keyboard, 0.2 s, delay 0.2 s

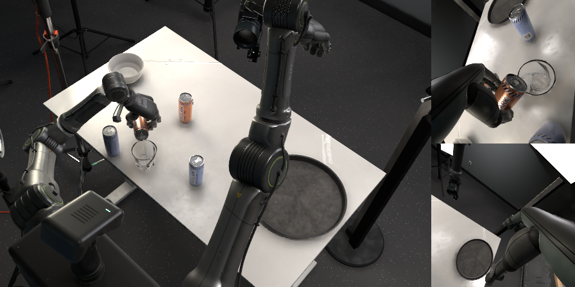R 236 839 904, 0 100 0, 67 0 74, 114, tips 18 -13 147, 25 124 148, 5 125 149, -15 125 145, -33 123 122. L -201 1411 1144, -23 96 17, -97 -21 -11, 42, tips 18 -25 148, 25 -83 149, 5 -87 149, -15 -84 145, -33 -83 130. Camera 1534, 4 80 60, 100 -5 0

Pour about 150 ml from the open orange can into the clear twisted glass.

L> r1 i1 x15
